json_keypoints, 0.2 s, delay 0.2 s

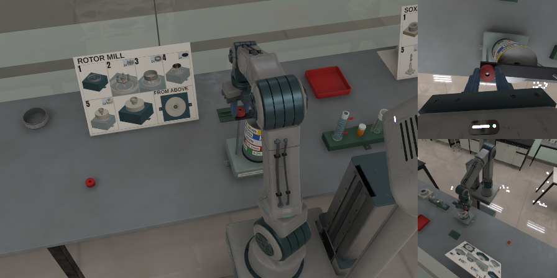R 61 -421 277, 0 0 -100, -98 -18 0, 30. Base. Camera 333 424 1238, -12 -61 -78, -98 20 0
{"arm": {"points": [61.4, -420.7, 396.6, 85.9, -416.6, 276.5, 36.4, -425.9, 276.7]}, "base": [0.0, 0.0, 0.000]}

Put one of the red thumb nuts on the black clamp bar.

{"arm": {"points": [61.2, -420.8, 396.5, 86.5, -405.0, 276.4, 35.6, -437.5, 276.6]}}
